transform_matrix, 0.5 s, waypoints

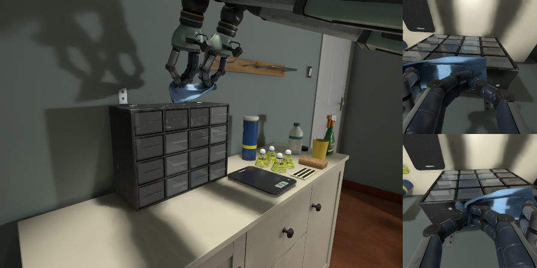R 731 -97 1178, 39 6 -92, -3 100 5, 0, tips 0 -7 143, 12 8 145, -12 7 145. L 730 19 1177, 39 -5 -92, 1 100 -5, 0, tips 0 5 143, 12 -6 145, -12 -7 145. Camera 216 402 1153, 72 -66 -20, -67 -74 1
right matrix: -0.919 -0.031 0.394 0.731 -0.010 0.998 0.056 -0.097 -0.395 0.048 -0.917 1.178; gripper: 0.000; thumb: 0.000 -0.007 0.143; index: 0.012 0.008 0.145; middle: -0.012 0.007 0.145
left matrix: -0.920 0.013 0.392 0.730 -0.008 0.999 -0.053 0.019 -0.392 -0.052 -0.918 1.177; gripper: 0.000; thumb: 0.000 0.005 0.143; index: 0.012 -0.006 0.145; middle: -0.012 -0.007 0.145

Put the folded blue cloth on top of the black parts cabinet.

right matrix: -0.887 -0.025 0.462 0.804 0.001 0.998 0.055 -0.098 -0.462 0.049 -0.885 1.152; thumb: 0.000 -0.003 0.141; index: 0.012 0.005 0.144; middle: -0.012 0.003 0.143
left matrix: -0.887 0.021 0.462 0.804 -0.003 0.999 -0.053 0.020 -0.462 -0.048 -0.885 1.152; thumb: 0.000 0.000 0.141; index: 0.012 -0.001 0.143; middle: -0.012 -0.002 0.143
